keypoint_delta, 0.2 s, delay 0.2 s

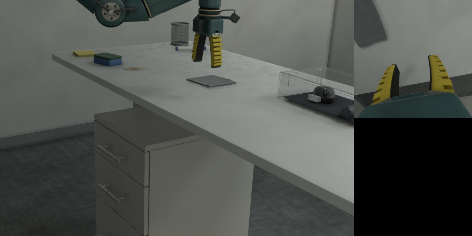R 98 335 1514, -1 100 0, 57 0 -82, 71. Camera 1322, 1 32 95, 100 -3 0

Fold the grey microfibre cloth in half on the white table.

R537521577520499477479501536
